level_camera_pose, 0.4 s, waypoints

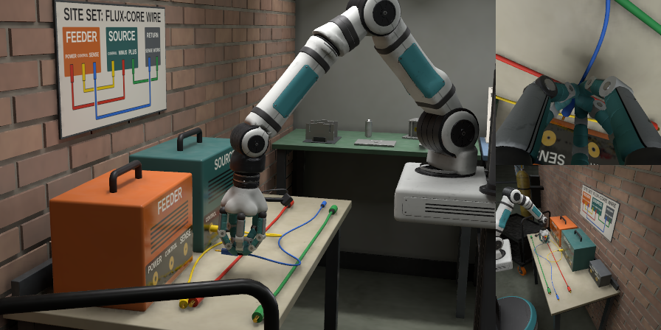R -13 496 1514, -7 100 2, -67 -3 -74, 3, tips 0 -10 144, 12 -3 145, 2 3 140, -5 14 146, -14 -8 144. Base. Camera 1359, 0 20 98, 100 -1 0
R497624628493600502433497426003t500500500i500500500m500500500r500500500l500500500 B500500500

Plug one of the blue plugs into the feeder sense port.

R496624629493600502433497426000t500502498i491502495r503489494l506505496
